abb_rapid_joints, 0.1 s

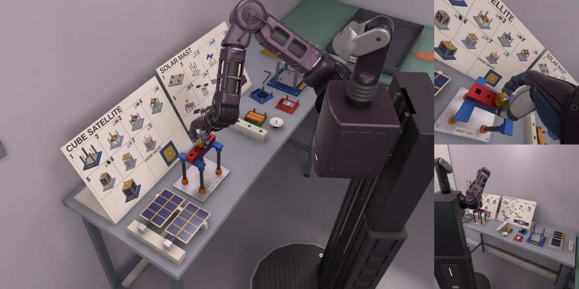R joints 127 15 -142 123 76 -68 145, 453 -113 188, -1 0 -100, 73 -68 0, 30, tips 13 19 104, 20 61 105, 6 63 105, -8 33 50, -18 33 45. Torso joints 735. Base. Camera 347 788 1099, 4 -70 -71, -100 -6 0
MoveAbsJ [126.9,15.3,-141.7,123.2,75.9,-67.9,145.0], vmax, fine, tool0;
g_MoveTo 30.0;
Set_thumb [12.7,19.3,104.2];
Set_index [20.3,61.2,105.1];
Set_middle [5.9,62.6,105.0];
Set_ring [-8.2,33.4,50.4];
Set_little [-18.1,33.5,45.4];
Set_torso [734.7];
Set_base [0.0,0.0,0.0];

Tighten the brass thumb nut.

MoveAbsJ [123.9,30.6,-138.8,130.8,53.8,-62.4,121.2], vmax, fine, tool0;
g_MoveTo 30.2;
Set_thumb [12.7,18.3,104.2];
Set_index [20.3,61.3,105.1];
Set_middle [6.0,62.2,105.0];
Set_ring [-8.2,33.4,51.4];
Set_little [-17.8,33.5,45.5];
Set_torso [736.2];
